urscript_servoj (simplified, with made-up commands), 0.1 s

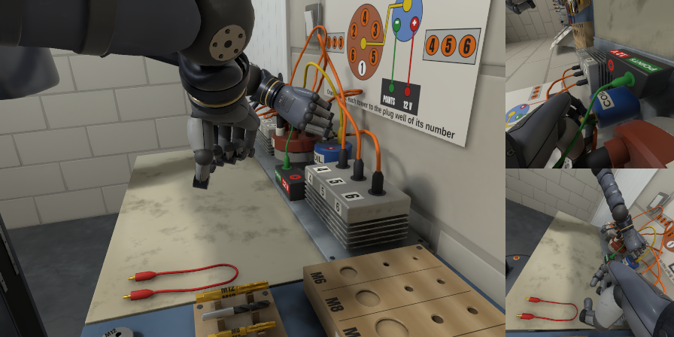R joints 51 82 -64 111 116 -61 -51, 391 -309 145, -16 6 -98, 34 94 0, 12, tips 17 28 106, 17 66 108, 6 44 74, -10 40 66, -21 39 60. L joints 73 15 -101 77 7 -20 7, 669 -84 115, 86 -6 -51, 7 100 0, 0, tips 16 -36 106, 18 -56 109, 7 -45 63, -10 -44 56, -22 -42 51. Torso joints 786. Base. Camera 372 -721 321, 18 91 -37, 98 -21 -6
right: servoj([0.8917, 1.4345, -1.1239, 1.9314, 2.0307, -1.0575, -0.8953])
right: rq_move(223)
right: set_thumb([0.017, 0.028, 0.106])
right: set_index([0.017, 0.066, 0.108])
right: set_middle([0.006, 0.044, 0.074])
right: set_ring([-0.010, 0.040, 0.066])
right: set_little([-0.021, 0.039, 0.060])
left: servoj([1.2794, 0.2613, -1.7667, 1.3437, 0.1225, -0.3449, 0.1274])
left: rq_move(255)
left: set_thumb([0.016, -0.036, 0.106])
left: set_index([0.018, -0.056, 0.109])
left: set_middle([0.007, -0.045, 0.063])
left: set_ring([-0.010, -0.044, 0.056])
left: set_little([-0.022, -0.042, 0.051])
set_torso([0.786])
set_base([0.000, 0.000, 0.0000])

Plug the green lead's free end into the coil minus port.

right: servoj([0.8931, 1.4301, -1.1235, 1.9263, 2.0302, -1.0609, -0.8946])
right: rq_move(221)
right: set_thumb([0.017, 0.027, 0.106])
right: set_index([0.017, 0.067, 0.108])
right: set_middle([0.007, 0.044, 0.074])
right: set_ring([-0.010, 0.041, 0.066])
left: servoj([1.2687, 0.2554, -1.7669, 1.3254, 0.1190, -0.3341, 0.1273])
left: set_thumb([0.022, -0.060, 0.090])
left: set_index([0.024, -0.032, 0.090])
left: set_ring([-0.010, -0.044, 0.057])
left: set_little([-0.021, -0.042, 0.051])
